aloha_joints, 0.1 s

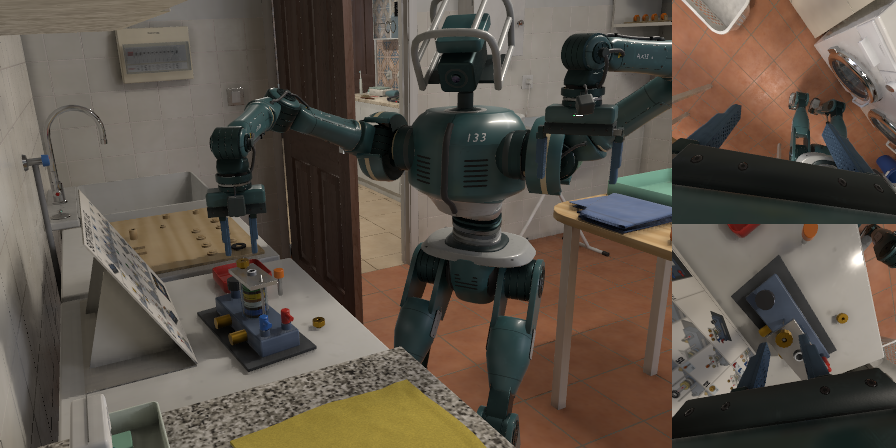R joints 118 27 -128 60 -56 83 162, 589 -253 1021, 0 0 -100, -65 76 0, 40. L joints -1 126 29 114 134 -96 36, 319 313 1157, 0 0 -100, 0 -100 0, 110. Torso joints 355. Base. Camera 1408 499 1411, -80 -52 -30, -53 85 -5
[-0.013, 2.194, 0.500, 1.985, 2.333, -1.681, 0.628, 1.00, 2.063, 0.468, -2.234, 1.049, -0.979, 1.450, 2.828, 0.36, 0.355, 0.000, 0.000, 0.000]

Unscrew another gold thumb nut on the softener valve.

[-0.014, 2.195, 0.500, 1.984, 2.333, -1.681, 0.628, 1.00, 2.047, 0.474, -2.238, 1.065, -0.988, 1.425, 2.831, 0.36, 0.355, 0.000, 0.000, 0.000]
